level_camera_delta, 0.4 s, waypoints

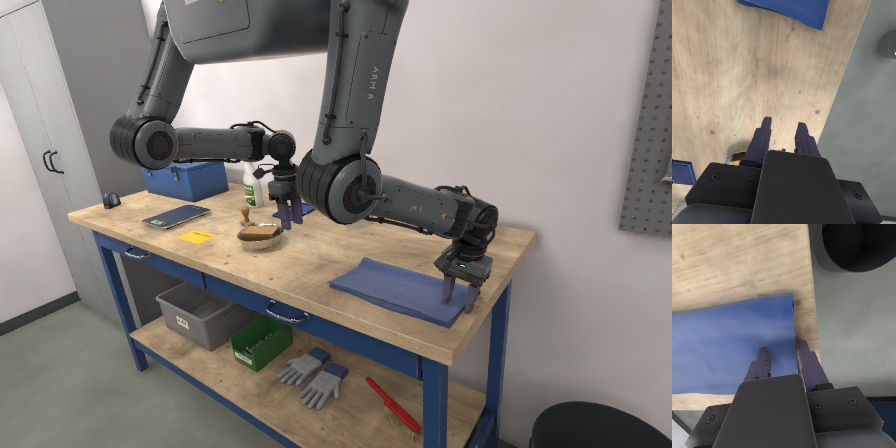R 227 511 774, -11 99 9, 77 14 -62, 42. L -152 391 1030, 0 100 0, -62 0 -78, 35. Base. Camera 528, -3 37 93, 100 8 0

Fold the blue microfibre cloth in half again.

R498502502500500500497 L500500500 B500500500
